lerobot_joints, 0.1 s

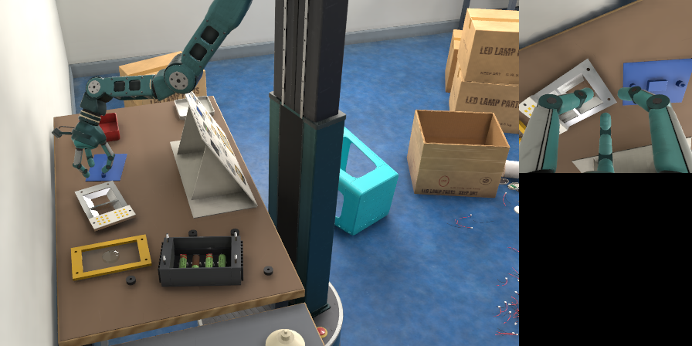R joints 46 26 55 40 -69 99, 452 -285 81, 1 -1 -100, -92 -40 -1, 44, tips 0 -30 153, 26 15 153, -26 15 152. Torso joints 844. Base. Camera 867 1204 1117, -46 -67 -58, -83 56 0
{"j1.pos": 45.6, "j2.pos": 26.1, "j3.pos": 54.6, "j4.pos": 40.2, "j5.pos": -68.9, "j6.pos": 99.5, "grip.pos": 30, "thumb_x.pos": 0.0, "thumb_y.pos": -30.1, "thumb_z.pos": 152.7, "index_x.pos": 26.4, "index_y.pos": 15.2, "index_z.pos": 152.7, "middle_x.pos": -25.9, "middle_y.pos": 15.0, "middle_z.pos": 152.1, "t1.pos": 844.2, "forward.pos": 0.0, "left.pos": 0.0, "turn_left.pos": 0.0}

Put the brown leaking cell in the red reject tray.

{"j1.pos": 39.1, "j2.pos": 32.7, "j3.pos": 46.0, "j4.pos": 41.1, "j5.pos": -80.8, "j6.pos": 81.2, "grip.pos": 30, "thumb_x.pos": 0.0, "thumb_y.pos": -30.4, "thumb_z.pos": 152.0, "index_x.pos": 26.1, "index_y.pos": 15.5, "index_z.pos": 152.8, "middle_x.pos": -26.1, "middle_y.pos": 14.9, "middle_z.pos": 152.0, "t1.pos": 844.3, "forward.pos": -0.1, "left.pos": 0.0, "turn_left.pos": 0.0}
